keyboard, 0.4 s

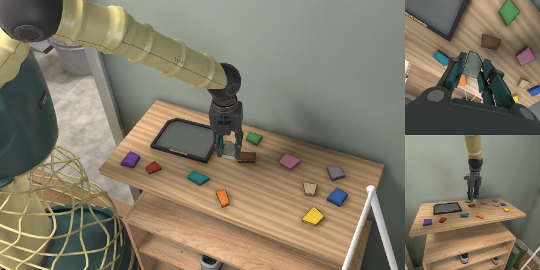R -24 971 917, 0 100 0, 99 0 -17, 36. Base. Camera 1076, -7 71 70, 100 10 0

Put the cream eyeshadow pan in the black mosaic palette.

> a34 f1 w41 q16 x4
